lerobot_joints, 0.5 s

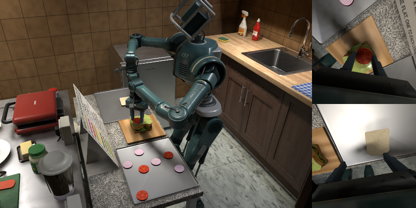R joints 89 39 -91 115 -91 89 71, 393 -119 132, 0 0 -100, 10 -100 0, 110. L joints 65 42 -69 112 -106 100 -64, 414 161 95, 0 0 -100, 77 -64 0, 46. Torso joints 456. Base. Camera 601 1332 915, -21 -83 -52, -97 24 0
{"right_j1.pos": 89.3, "right_j2.pos": 38.5, "right_j3.pos": -91.3, "right_j4.pos": 115.4, "right_j5.pos": -91.3, "right_j6.pos": 88.6, "right_j7.pos": 71.2, "right_grip.pos": 100, "left_j1.pos": 65.0, "left_j2.pos": 41.9, "left_j3.pos": -68.8, "left_j4.pos": 112.3, "left_j5.pos": -105.7, "left_j6.pos": 100.3, "left_j7.pos": -64.3, "left_grip.pos": 41, "t1.pos": 455.7, "forward.pos": 0.0, "left.pos": 0.0, "turn_left.pos": 0.0}

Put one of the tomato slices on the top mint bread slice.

{"right_j1.pos": 89.3, "right_j2.pos": 38.5, "right_j3.pos": -91.3, "right_j4.pos": 115.4, "right_j5.pos": -91.3, "right_j6.pos": 88.6, "right_j7.pos": 71.3, "right_grip.pos": 100, "left_j1.pos": 63.7, "left_j2.pos": 42.2, "left_j3.pos": -69.6, "left_j4.pos": 112.0, "left_j5.pos": -107.2, "left_j6.pos": 98.8, "left_j7.pos": -64.8, "left_grip.pos": 41, "t1.pos": 455.7, "forward.pos": -0.1, "left.pos": 0.2, "turn_left.pos": 0.0}
